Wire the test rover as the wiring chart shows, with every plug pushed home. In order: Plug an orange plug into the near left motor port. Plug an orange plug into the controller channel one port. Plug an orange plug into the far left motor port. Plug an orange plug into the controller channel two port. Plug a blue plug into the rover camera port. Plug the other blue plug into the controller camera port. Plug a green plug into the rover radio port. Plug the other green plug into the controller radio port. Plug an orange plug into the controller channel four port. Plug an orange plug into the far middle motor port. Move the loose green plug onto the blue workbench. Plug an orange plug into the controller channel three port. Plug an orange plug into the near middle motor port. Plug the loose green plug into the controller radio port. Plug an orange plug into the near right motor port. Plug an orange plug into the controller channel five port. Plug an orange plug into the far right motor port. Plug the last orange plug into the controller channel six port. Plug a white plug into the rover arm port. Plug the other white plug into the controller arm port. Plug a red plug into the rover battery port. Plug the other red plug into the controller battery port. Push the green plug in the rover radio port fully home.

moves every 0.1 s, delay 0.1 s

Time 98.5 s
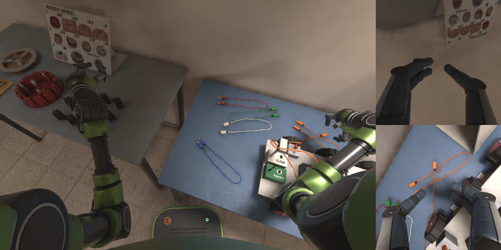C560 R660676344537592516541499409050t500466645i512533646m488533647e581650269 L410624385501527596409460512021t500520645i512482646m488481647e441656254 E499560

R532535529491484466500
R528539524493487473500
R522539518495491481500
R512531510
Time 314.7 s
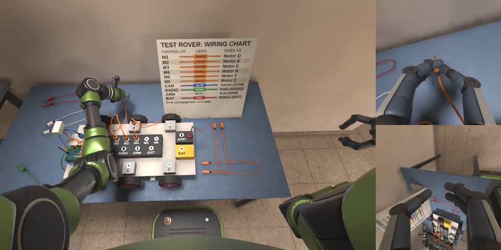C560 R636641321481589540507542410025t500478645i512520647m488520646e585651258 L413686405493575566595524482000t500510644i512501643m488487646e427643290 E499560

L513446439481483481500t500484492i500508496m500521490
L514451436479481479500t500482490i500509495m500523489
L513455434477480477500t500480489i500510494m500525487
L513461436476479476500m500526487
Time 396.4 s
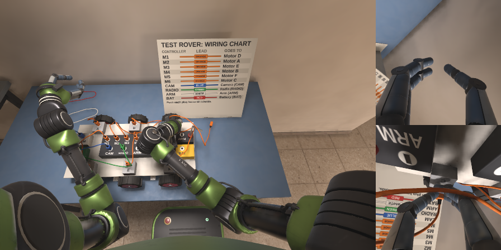C560 R481681356494577564405516472000t500493643i512499643m488515647e534653262 L389633375505542590425442531021t500520645i512482647m488481646e439656252 E499560

Rt500521488i500489494m500475489
hold
hold
hold
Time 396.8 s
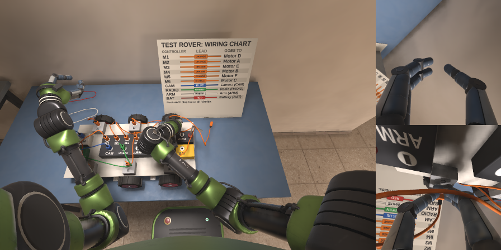C560 R481681356494576564405516472000t500494642i512498642m488515647e535653262 L389633375505542590425442531021t500520645i512482647m488481646e439657252 E499560

hold
hold
hold
hold
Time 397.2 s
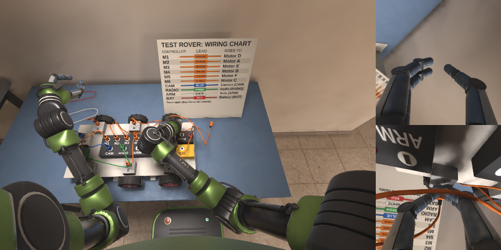C560 R481681356494576564405516472000t500494642i512498642m488515647e535653262 L389633375505542590425442531021t500520645i512482647m488481646e439657252 E499560

hold
hold
hold
hold
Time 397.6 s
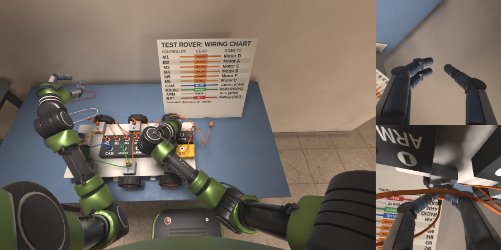C560 R481681356494576564405516472000t500494642i512498642m488515647e535653262 L389633375505542590425442531021t500520645i512482647m488481646e439657252 E499560

hold
R501506500
R501508500
R502509500
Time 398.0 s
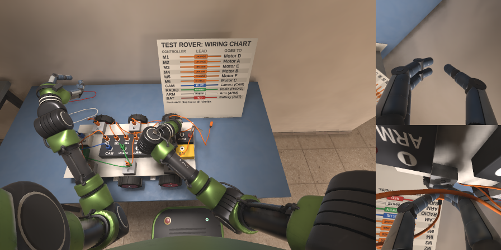C560 R481681356494576564405516472000t500494642i512498642m488515647e535653262 L389633375505542590425442531021t500520645i512482647m488481646e439657252 E499560

R502507500
hold
hold
hold
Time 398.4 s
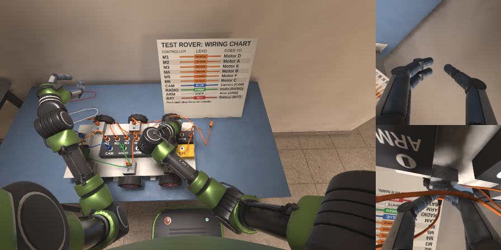C560 R481682356494576564405516472000t500494642i512498642m488515647e535654262 L389633375505542590425442531021t500520645i512482647m488481646e439657252 E499560

hold
R501501500
R501498500t500520489m500476489
R501497500t500513493i500497498m500482492
Rt500498500i500510502m500494497
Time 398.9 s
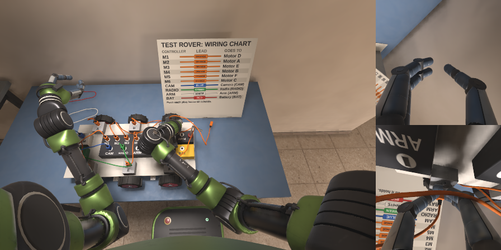C560 R481681356494577564405516472000t500494642i512498642m488516647e534653262 L389633375505542590425442531021t500520645i512482647m488481646e439656252 E499560

Rt500488503i500519504m500502499
Rt500486503i500518504m500503499
Rt500486503i500516504
Rt500494501i500510502
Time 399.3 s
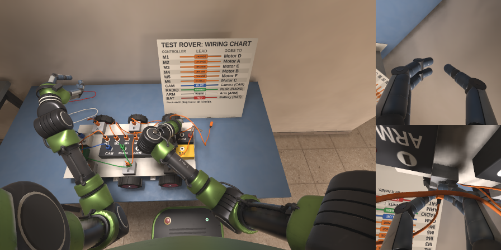C560 R481681356494577564405516472015t500483645i512512645m488518646e534653262 L389633375505542590425442531021t500520645i512482647m488481646e439656252 E499560

Rt500499500i500508502
R501500499i500508502
R501496497i500508502
R501490495i500508502
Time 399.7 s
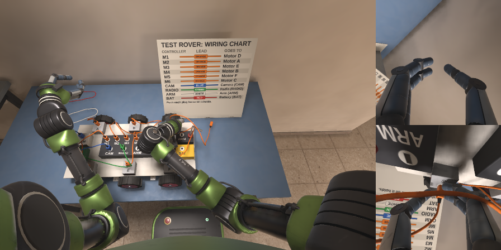C560 R481681356494577564405516472021t500480646i512516646m488519646e534653262 L389633375505542590425442531021t500520645i512482647m488481646e439656252 E499560

R501480490i500507502
R501467487501500501500i500501500
R503451483503500504500i500497499
R505438484505501508500i500496499
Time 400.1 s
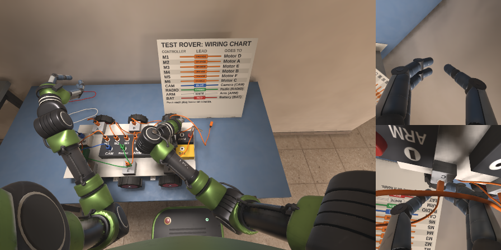C560 R481676354494577564405516472024t500480645i512523648m488519646e535654261 L389633374505542590425442531021t500520645i512482647m488481646e439656251 E499560

R507435493507506516500
R508439506508512524500i500498500
R509451517507518530500
R510462523505521533500
